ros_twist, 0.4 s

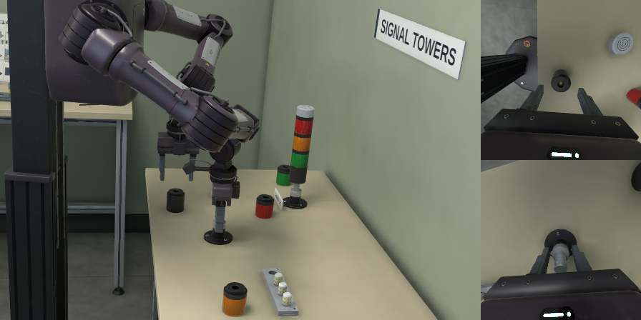R 358 -14 803, 0 0 -100, -5 100 0, 44. L 228 144 861, 0 0 -100, 98 19 0, 68. Base. Camera 382 -1548 1538, 1 94 -34, 100 2 8

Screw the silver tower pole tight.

right_twist: {linear: {x: 0.000, y: 0.000, z: 0.005}, angular: {x: 0.00, y: 0.01, z: 1.29}}
right_gripper: {position: 0.044}
left_twist: {linear: {x: 0.000, y: 0.000, z: 0.000}, angular: {x: 0.00, y: 0.00, z: 0.00}}
left_gripper: {position: 0.068}
cmd_vel: {linear: {x: 0.000, y: 0.000}, angular: {z: 0.000}}
